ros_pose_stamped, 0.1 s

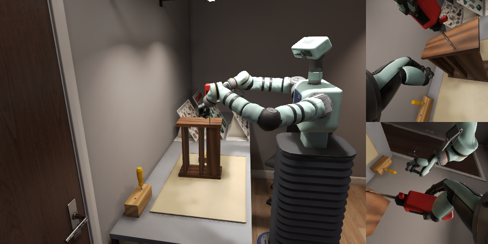R 532 78 512, 84 -20 -50, 33 93 18, 32, tips -6 18 101, 17 60 105, 6 65 105. L 554 199 409, 4 -3 -100, -77 64 -5, 0, tips 29 -54 86, 17 -35 53, 5 -33 53. Base. Camera 370 1484 821, 21 -93 -31, -98 -21 -4
right_pose: {position: {x: 0.5317, y: 0.0780, z: 0.5118}, orientation: {x: 0.191, y: 0.845, z: -0.004, w: 0.499}}
right_gripper: {position: 0.0321}
right_thumb: {thumb_x: -0.0061, thumb_y: 0.0176, thumb_z: 0.1010}
right_index: {index_x: 0.0174, index_y: 0.0600, index_z: 0.1053}
right_middle: {middle_x: 0.0057, middle_y: 0.0647, middle_z: 0.1053}
left_pose: {position: {x: 0.5540, y: 0.1995, z: 0.4094}, orientation: {x: -0.425, y: 0.905, z: -0.022, w: 0.013}}
left_gripper: {position: 0.0000}
left_thumb: {thumb_x: 0.0287, thumb_y: -0.0541, thumb_z: 0.0860}
left_index: {index_x: 0.0169, index_y: -0.0352, index_z: 0.0534}
left_middle: {middle_x: 0.0046, middle_y: -0.0335, middle_z: 0.0534}
base: {forward: 0.0000, left: 0.0000, turn_left: 0.000}

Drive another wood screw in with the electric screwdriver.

right_pose: {position: {x: 0.5365, y: 0.0748, z: 0.4997}, orientation: {x: 0.191, y: 0.848, z: -0.019, w: 0.493}}
right_gripper: {position: 0.0169}
right_thumb: {thumb_x: 0.0183, thumb_y: 0.0681, thumb_z: 0.0719}
right_index: {index_x: 0.0167, index_y: 0.0204, index_z: 0.0843}
right_middle: {middle_x: 0.0046, middle_y: 0.0409, middle_z: 0.0968}
left_pose: {position: {x: 0.5565, y: 0.1988, z: 0.4082}, orientation: {x: -0.425, y: 0.905, z: -0.021, w: 0.012}}
left_thumb: {thumb_x: 0.0287, thumb_y: -0.0545, thumb_z: 0.0859}
left_index: {index_x: 0.0174, index_y: -0.0354, index_z: 0.0539}
left_middle: {middle_x: 0.0046, middle_y: -0.0335, middle_z: 0.0533}
base: {forward: 0.0000, left: -0.0001, turn_left: 0.000}
